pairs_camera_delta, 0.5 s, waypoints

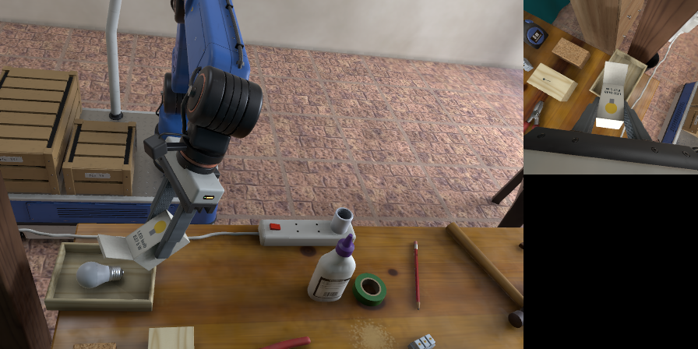R -176 108 770, -45 77 46, -47 -64 61, 49. Camera 726, 16 -72 -67

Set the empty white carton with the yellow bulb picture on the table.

position x=+69 y=+10 z=+21 rotation rx=-9.1 ry=-32.0 rz=-11.7 grip=-1
